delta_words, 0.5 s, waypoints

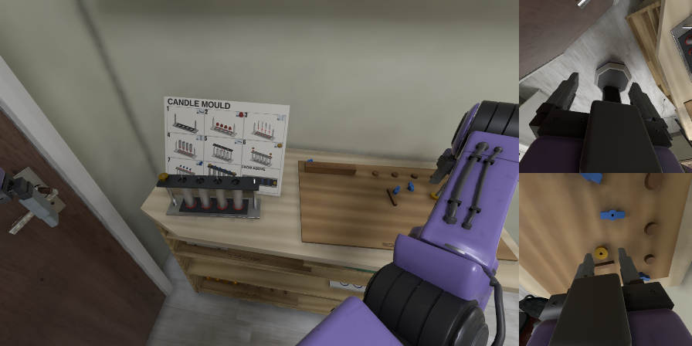R 589 520 484, 0 100 0, 15 0 99, 46. L -412 319 195, 0 100 0, 83 0 56, 94. Base. Head -34 43. Camera 1425, 0 69 73, 100 0 0

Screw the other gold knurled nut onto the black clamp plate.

R right 4 down 29 near 11 L right 0 B500500500
